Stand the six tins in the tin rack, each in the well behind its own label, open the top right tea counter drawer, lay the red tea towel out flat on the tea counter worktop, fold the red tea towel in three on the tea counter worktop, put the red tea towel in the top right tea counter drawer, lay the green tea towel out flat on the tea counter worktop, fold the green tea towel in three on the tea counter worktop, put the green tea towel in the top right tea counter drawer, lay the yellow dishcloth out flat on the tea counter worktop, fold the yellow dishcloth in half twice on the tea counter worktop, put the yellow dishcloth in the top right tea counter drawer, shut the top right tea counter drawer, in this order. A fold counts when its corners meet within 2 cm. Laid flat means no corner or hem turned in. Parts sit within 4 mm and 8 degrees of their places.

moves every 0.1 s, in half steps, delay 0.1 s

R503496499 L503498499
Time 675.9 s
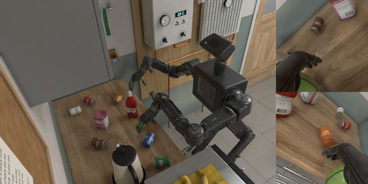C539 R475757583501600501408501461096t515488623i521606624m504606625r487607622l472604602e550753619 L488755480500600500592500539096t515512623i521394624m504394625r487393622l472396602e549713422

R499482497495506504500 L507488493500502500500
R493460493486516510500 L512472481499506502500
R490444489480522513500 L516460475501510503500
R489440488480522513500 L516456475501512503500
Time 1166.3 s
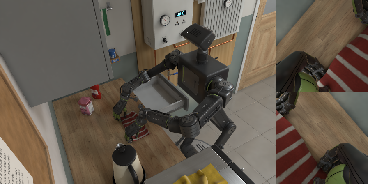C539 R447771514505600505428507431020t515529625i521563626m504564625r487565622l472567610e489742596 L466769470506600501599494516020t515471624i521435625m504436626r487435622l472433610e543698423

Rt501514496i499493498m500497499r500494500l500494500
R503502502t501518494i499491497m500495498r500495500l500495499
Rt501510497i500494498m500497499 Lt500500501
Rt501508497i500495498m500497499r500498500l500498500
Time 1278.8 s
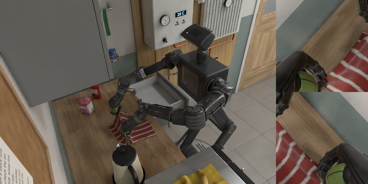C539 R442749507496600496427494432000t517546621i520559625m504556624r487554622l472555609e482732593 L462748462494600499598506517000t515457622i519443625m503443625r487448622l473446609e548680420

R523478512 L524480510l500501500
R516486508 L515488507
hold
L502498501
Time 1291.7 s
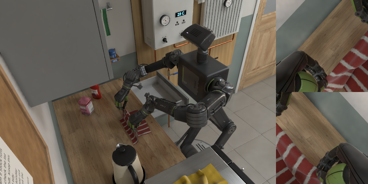C539 R451748515497600497428496431000t517546621i520559625m504556624r487554622l472555609e484733600 L472747471494600499599506516000t515456622i519443625m503444625r487449622l473447609e549679420

R501524494501500498500 L498522492501500498500
R500522493 L494520491e492510505
R495520492 L491520492e492508505
R491520492 L489520491500500500500
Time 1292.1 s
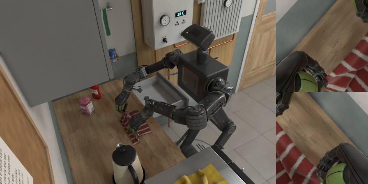C539 R451754513498600498428497431000t517546621i520559625m504556624r487554622l472555609e485735600 L471753469496600499599504516000t515456622i519443625m503444625r487449622l473447609e548681420

R487520490501500498500 L488520493
R485520490 L485518490
R486514492 L488512493500500500500
L495506497
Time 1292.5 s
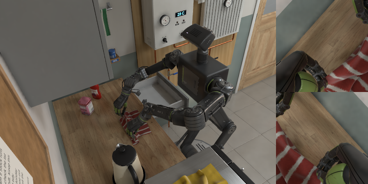C539 R447759511499600499428499431000t517546621i520559625m504556624r487554622l472555609e485736597 L468757467496600499599504516000t515456622i519443625m503444625r487449622l473447609e546684421

hold
L503496499500500500500
hold
R502498501
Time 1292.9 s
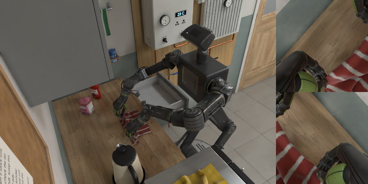C539 R447759511499600499428498431000t517546621i520559625m504556624r487554622l472555609e485737597 L467758467496600499599504516000t515456622i519443625m503444625r487449622l473447609e546684421

L502498501
R492500495 L492500497
R473502486 L475502487500498500500
R459506479 L462506481
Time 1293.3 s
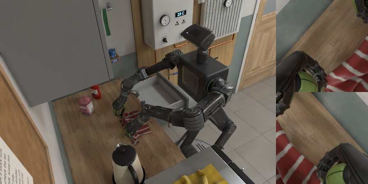C539 R444760510499600499428498431000t517546621i520559625m504556624r487554622l472555609e485736596 L465758466497600499599504516000t515456622i519443625m503444625r487449622l473447609e545685422

R457510478 L461510480
R459514479 L462514481e479512518
R461514480 L464516482e478512520
R464518482 L466518483
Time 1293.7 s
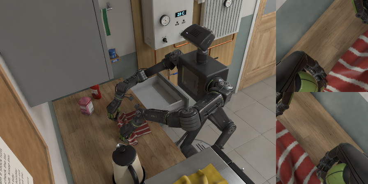C539 R434763505499600499428499431000t517546621i520559625m504556624r487554622l472555609e483736589 L455761462497600499599503517000t515456622i519443625m503444625r487449622l473447609e541687425

R464524482 L469524485
R472522488t502517492i500486495m501495498l500501500 L477520488t503479490i501515494m501507497r500499500l500499500
R490510494t500505498i500493498m500499500r500504500l500504500 L490508494t501492496i502507497m501502498r500495500l499495500
Rt499491502i500501500m500504501r500508500l499507500 Lt500507501i502498500m501496500r500491500l500493500
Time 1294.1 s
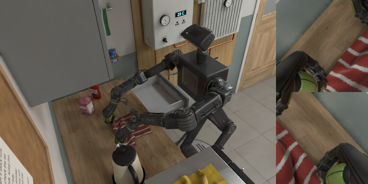C539 R428767502499600499428499431000t517546621i521559625m504556624r487555622l473557609e482736585 L450766459497600500599503517000t516457622i520443625m503443625r487447622l473446609e539691427

R504496500t498486503i500503500m500506501r500508500l500508500 Lt499512502i501495500m501495500r500491500l500492500
Rt498485503m500506501 Lt499513503i500494501m500495501r500493500l500493500
Rt499492502 Lt499507502i500496501m500497501l500495500
Rm500501500 Lt500502500i500499500m500499500
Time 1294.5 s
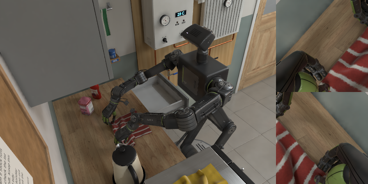C539 R429767502499600499428498431016t515531625i521562625m504563625r487562622l473564609e483736585 L450765459497600499599504517017t515469625i521437626m504437626r487437622l472436609e539691427

hold
Rt500492500i500509501m500508500r500509500l500509500 Lt500508500i500492500m500492500r500491500l500491500
Ri500509500
Lt500507500
